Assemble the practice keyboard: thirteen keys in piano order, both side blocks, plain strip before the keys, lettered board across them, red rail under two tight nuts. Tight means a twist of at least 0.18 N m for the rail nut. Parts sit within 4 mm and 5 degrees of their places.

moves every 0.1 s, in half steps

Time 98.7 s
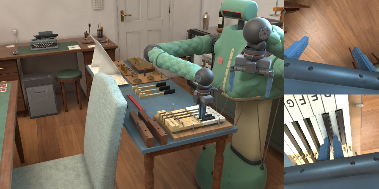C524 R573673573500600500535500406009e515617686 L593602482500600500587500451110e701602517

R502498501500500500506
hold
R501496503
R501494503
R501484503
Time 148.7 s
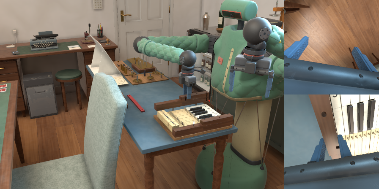C524 R559661610501600497536497407031e499611722 L593602482500600500587500451110e701602517

R502506501505500503500
R502506501
R501506503
R501506503
R501506503
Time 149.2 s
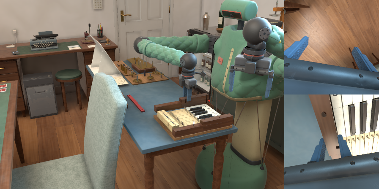C524 R559665609500600500536500407031e499612721 L593602482500600500587500451110e701602517

R503506504
R503506504
R501506503
R501506503
R501506503
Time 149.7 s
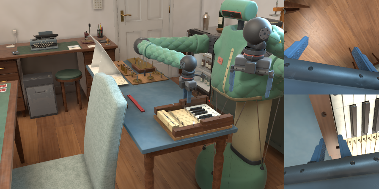C524 R559668610500600500536500407031e499614721 L593602482500600500587500451110e701602517

R501506503
R501506503
R501506503
R501504503
R501502503
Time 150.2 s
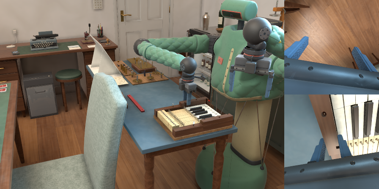C524 R559670610500600500536500407031e499615721 L593602482500600500587500451110e701602517

hold
hold
hold
R501498503500500500515
R501498503500500500505
hold
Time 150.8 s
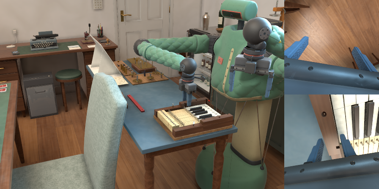C524 R559671610500600500536500407035e499616721 L593602482500600500587500451110e701602517

hold
R501490503
R501478503
R493464505499506502500
R477454511500516500500
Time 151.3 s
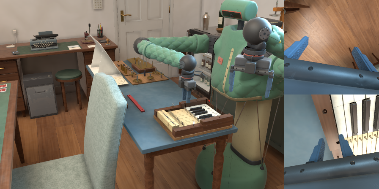C524 R557666610499600500532500405036e499613721 L593602482500600500587500451110e701602517

R450458519500530500500
R416470529500546500500
R392482535500560500483
R386492538500564500500
R388496539500564500500
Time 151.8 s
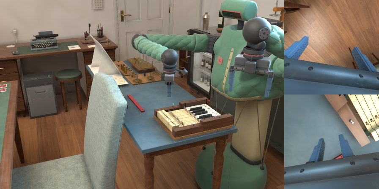C524 R531661618500600501483501401036e495610737 L592602482500600500587500451110e701602517

R386496538499566502500
R387496537499564502500e493498548
R384496537499566502500e495496545
R384498537500566500500
R388500539500564500500
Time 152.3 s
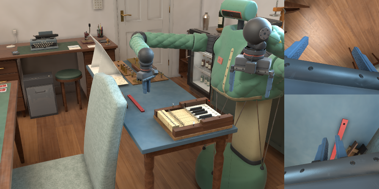C524 R500661628501600500428501430019e493609754 L593602482500600500587500451110e702602517

R383500539499566502500
R389506538499564502500
R400522534499558502500
R422544525499544502500
R451552517502528501500
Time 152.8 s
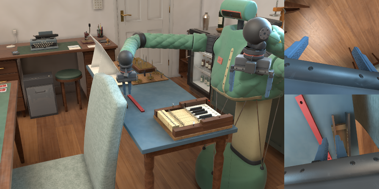C524 R475666637500600500404500473019e493613763 L593602482500600500587500451110e702602517

R480542508502512501500
R496524503499502502500
R502508501
R503498504
hold
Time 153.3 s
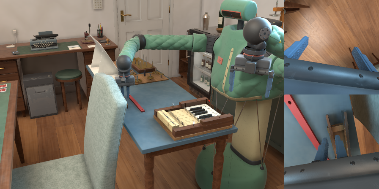C524 R472673638500600500402500478019e493616763 L593602482500600500587500451110e702602517

R501498503
R502500501
R502506501
R502512501
R501520503
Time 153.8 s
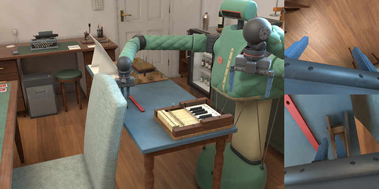C524 R472675637500600500403500478019e493617763 L593602482500600500587500451110e701602517

R501522503
R501518503
R501510503
R501504503
Re500502487
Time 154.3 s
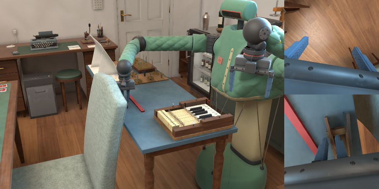C524 R472680638500600500403500478019e493619763 L593602482500600500587500451110e702602517

R502496501500500500481
hold
hold
hold
hold
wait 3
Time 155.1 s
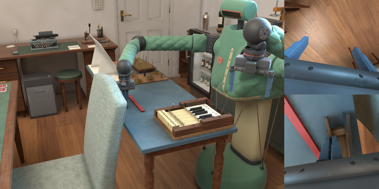C524 R472679637500600500403500478005e493619763 L593602482500600500587500451110e702602517

R501484503
R503466504
R509440500
R521420495499500502500
R544416484
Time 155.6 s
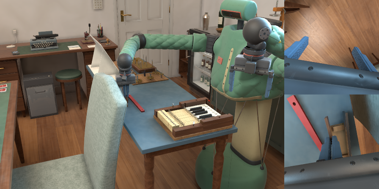C524 R474668637499600500403499478005e493613763 L593602482500600500587500451110e702602517

R567428474498498504500
R586452468500496504500
R594474465500496504500e504480453
R601488461497498505500
R603494461497498505500
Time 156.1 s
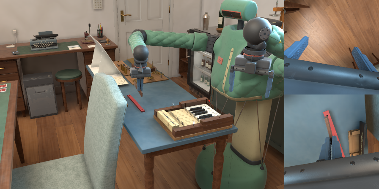C524 R494657628495600499403495475005e494605754 L593602482500600500587500451110e701602517

R601498461498496504500
R600498463498496504500
R602498462499498506500
R601496461499498506500
R603496461497496505500
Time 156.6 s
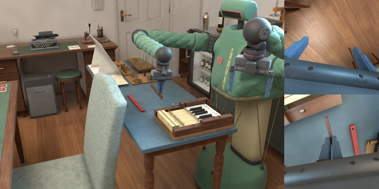C524 R524657615489599498404489473005e496602739 L593602482500600500587500451110e701602517

R600496463497496505500
R602496462497496505500
R603496461497496505500
R599498461498498504500e530486414
R601498461498498504500e533488414
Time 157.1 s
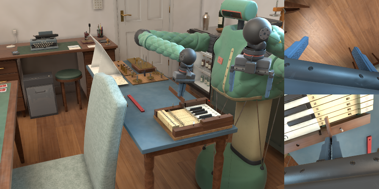C524 R551657604485599495406484470005e502598718 L593602482500600500587500451110e701602517

R600496463497496505500
R602496462497496505500
R602496462497496505500
R601498461497496505500
R601498461497498505500
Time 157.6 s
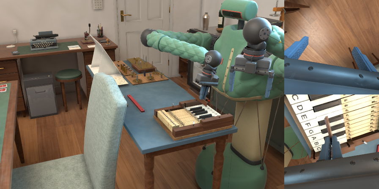C524 R576657593480598493408479468005e513595695 L593602482500600500587500451110e701602517

R600500463497498505500
R594504465497496505500
R575510471
R548518484497498501500
R522520496
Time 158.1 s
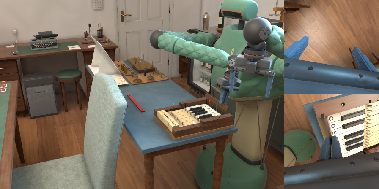C524 R600659583476597491409475466005e525594678 L593602482500600500587500451110e701601517

R506512501
R504502502500500500500
hold
hold
hold
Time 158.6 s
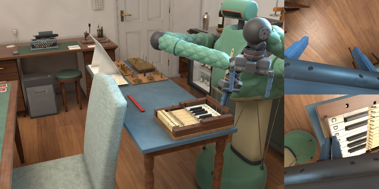C524 R601662583476597491410474466005e526595676 L593602482500600500587500451110e701601517

R499500502
R499502502
R501504503
R503504504
hold
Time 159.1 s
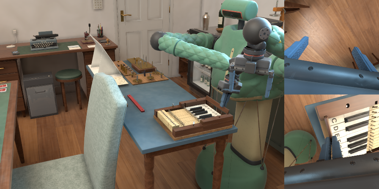C524 R601663583476597491410474466005e526595676 L593602482500600500587500451110e701601517

R501500503
R501500503
R503500504
R504500505
R504500505501500498500
R503500504505500491500
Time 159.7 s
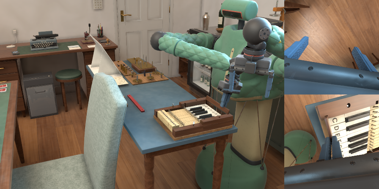C524 R601663583476597491410474466005e526595676 L593602482500600500587500451110e701601517

R499502502505500485500
R497500501506500480500
R497500501509500478500
R497500501509500478500
R497500501508500479500
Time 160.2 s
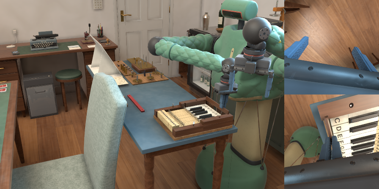C524 R601664582494600498407494465005e521605679 L592602482500600500587500451110e701601517

R499500502505500487500
hold
hold
hold
R501500503
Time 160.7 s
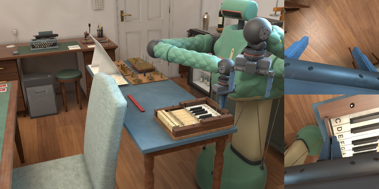C524 R601665582500600500407500464005e520608680 L593602482500600500587500451110e701602517

R501506503
R501508503
R501508503
R501508503
R501508503
